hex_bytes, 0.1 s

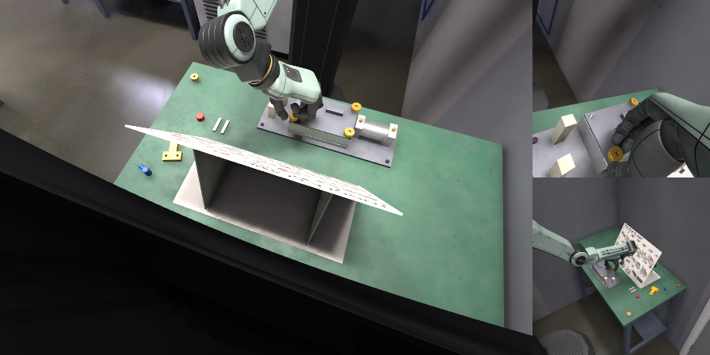R 60 500 392, 3 100 0, 98 -3 18, 24, tips 19 34 149, 31 78 150, 8 78 150, -13 48 79. Base. Camera 1405, -1 92 40, 100 1 0

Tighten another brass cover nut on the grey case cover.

8027FC80980380F71ECAB800800800800800800800800800800800800800800800
